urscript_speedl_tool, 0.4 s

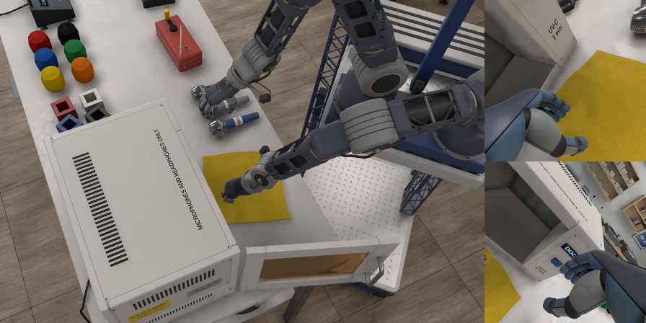R -5 1113 783, 0 100 0, -96 0 -28, 43, tips 12 11 104, 18 67 105, 3 67 105, -10 68 102. L 63 1338 662, 23 96 17, 97 -24 5, 44, tips 12 -11 104, 18 -67 105, 3 -68 105, -10 -68 102. Camera 1395, 4 87 50, 100 -5 0

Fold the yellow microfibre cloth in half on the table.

speedl(in_tool([0.000, 0.000, 0.000, 0.00, 0.00, 0.00]), a=5) # right
rq_move(119) # right
set_thumb([0.000, 0.000, 0.000]) # right
set_index([0.000, 0.000, 0.000]) # right
set_middle([0.000, 0.000, 0.000]) # right
set_ring([0.000, 0.000, 0.000]) # right
speedl(in_tool([0.012, -0.034, -0.017, 0.17, 0.05, 0.03]), a=5) # left
rq_move(115) # left
set_thumb([0.000, 0.000, 0.000]) # left
set_index([0.000, 0.000, 0.000]) # left
set_middle([0.000, 0.000, 0.000]) # left
set_ring([0.000, 0.000, 0.000]) # left
